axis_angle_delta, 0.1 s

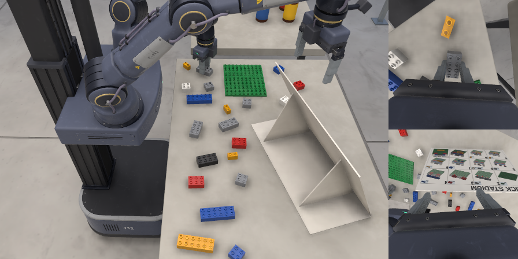R 608 -214 344, 0 0 -100, 40 -91 0, 110. L 339 185 18, 0 0 -100, 51 86 0, 30. Base. Camera 328 -894 851, -2 67 -75, 100 3 0

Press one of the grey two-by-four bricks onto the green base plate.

right position: 0.0 0.0 0.0
left position: 0.0 0.0 1.5; rotation: 0.01 -0.23 -0.97 1.8; gripper: 0.0
base: 0.0 0.0 0.0
